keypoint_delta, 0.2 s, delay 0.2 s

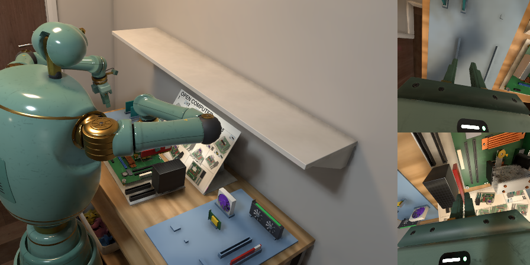R -80 798 1137, 22 97 13, -53 0 85, 6. L -358 818 1497, 16 98 12, 58 0 -81, 29. Base. Camera 964, 6 53 85, 99 -11 0

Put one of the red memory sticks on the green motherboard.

R467545529495501506501501496 L500500500 B500500500
